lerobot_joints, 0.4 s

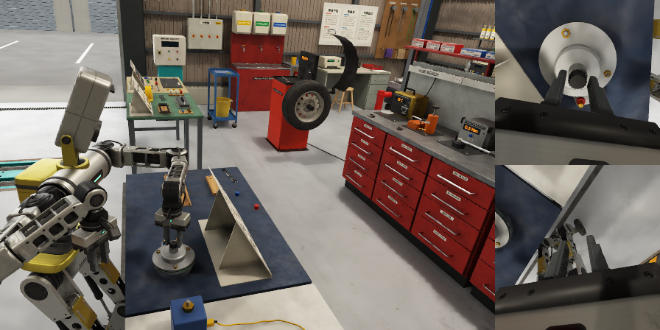R joints 102 87 -69 132 -66 114 -110, 263 -332 231, 0 0 -100, -35 -94 0, 29. L joints 90 4 -87 88 90 -93 -18, 396 -63 111, 0 0 -100, -98 21 0, 34. Torso joints 399. Base. Camera 657 -1073 886, -2 91 -41, 100 5 6
{"right_j1.pos": 102.5, "right_j2.pos": 87.3, "right_j3.pos": -69.3, "right_j4.pos": 131.7, "right_j5.pos": -66.1, "right_j6.pos": 113.7, "right_j7.pos": -110.3, "right_grip.pos": 27, "left_j1.pos": 90.2, "left_j2.pos": 3.6, "left_j3.pos": -87.0, "left_j4.pos": 88.1, "left_j5.pos": 90.0, "left_j6.pos": -93.0, "left_j7.pos": -17.6, "left_grip.pos": 31, "t1.pos": 399.0, "forward.pos": 0.0, "left.pos": 0.0, "turn_left.pos": 0.0}

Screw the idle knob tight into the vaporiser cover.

{"right_j1.pos": 102.6, "right_j2.pos": 87.2, "right_j3.pos": -69.2, "right_j4.pos": 131.5, "right_j5.pos": -65.9, "right_j6.pos": 114.0, "right_j7.pos": -110.2, "right_grip.pos": 27, "left_j1.pos": 90.8, "left_j2.pos": 3.3, "left_j3.pos": -87.4, "left_j4.pos": 87.9, "left_j5.pos": 90.6, "left_j6.pos": -92.8, "left_j7.pos": 32.5, "left_grip.pos": 31, "t1.pos": 397.7, "forward.pos": -0.1, "left.pos": 0.0, "turn_left.pos": 0.0}
